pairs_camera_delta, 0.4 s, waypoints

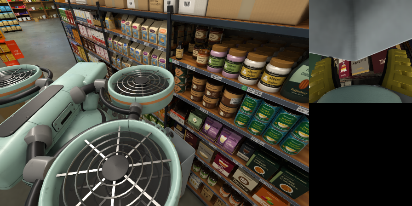R 145 316 1143, 60 62 51, -3 -61 79, 71. Camera 1901, -2 -79 -62

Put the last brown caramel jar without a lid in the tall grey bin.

position x=-2 y=-71 z=-55 rotation rx=+0.0 ry=-0.1 rz=+0.0 grip=-1
